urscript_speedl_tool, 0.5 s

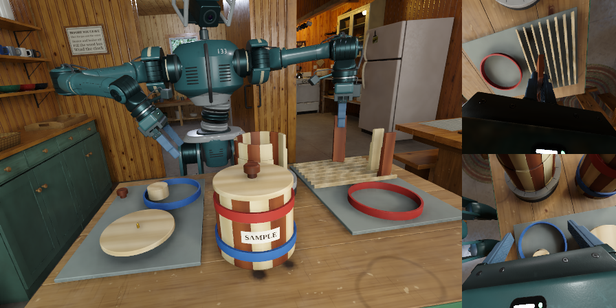R -174 201 699, 54 84 6, 11 0 -99, 110. L 324 178 752, 1 100 0, 36 0 93, 8. Base. Camera 372, -2 32 95, 100 8 0

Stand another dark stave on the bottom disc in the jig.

speedl(in_tool([0.000, 0.000, 0.000, 0.00, 0.00, 0.00]), a=5) # right
rq_move(0) # right
speedl(in_tool([0.064, -0.081, -0.001, 0.01, 0.01, 0.72]), a=5) # left
rq_move(255) # left
set_base([0.000, 0.000, 0.000])
